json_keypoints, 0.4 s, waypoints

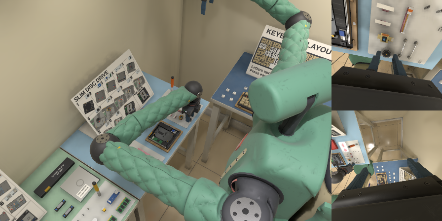R 543 -718 1225, 0 0 -100, 0 -100 0, 110. L 439 -315 830, 0 0 -100, -12 -99 0, 33. Camera 174 535 1978, 27 -57 -78, -90 -44 0
{"right": {"points": [543.3, -718.2, 1345.5, 543.2, -653.1, 1225.5, 543.1, -783.1, 1225.4]}, "left": {"points": [439.1, -315.3, 949.9, 436.0, -341.4, 829.8, 442.4, -288.4, 829.9]}}

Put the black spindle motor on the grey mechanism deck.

{"right": {"points": [543.4, -718.2, 1345.4, 543.2, -653.1, 1225.5, 543.2, -783.1, 1225.3]}, "left": {"points": [438.7, -315.4, 941.6, 435.6, -340.1, 821.5, 441.7, -289.7, 821.7]}}
